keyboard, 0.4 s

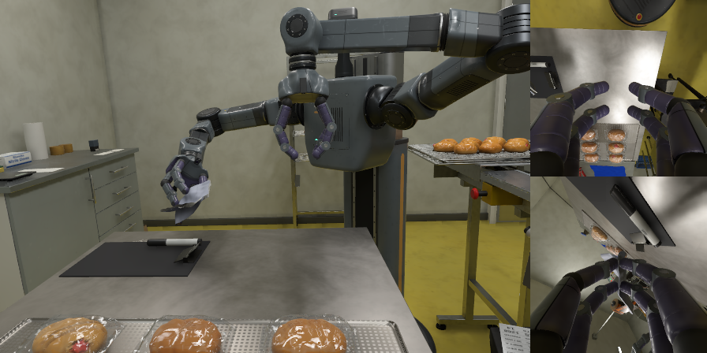R -215 224 889, 8 30 -95, 72 64 26, 0, tips 22 -8 177, 22 10 177, -22 9 177, -22 -9 177. L 83 118 822, -1 99 -11, 100 0 -10, 30, tips 22 25 176, 22 -25 176, -22 -25 175, -22 25 175. Camera 1192, -1 20 98, 100 5 0

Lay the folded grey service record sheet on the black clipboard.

R> a72 f5 s17 i8 q5 j20
